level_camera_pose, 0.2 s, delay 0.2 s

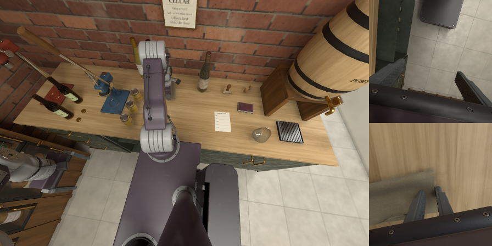R -115 745 561, 0 100 1, 5 1 -100, 23. L -457 574 33, 0 100 0, -13 0 -99, 110. Camera 759, 0 91 42, 100 0 0
R471686390500600501505501400023 L386643258500600500487500401110

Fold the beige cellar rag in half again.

R471687389500600500505500400004 L386643259
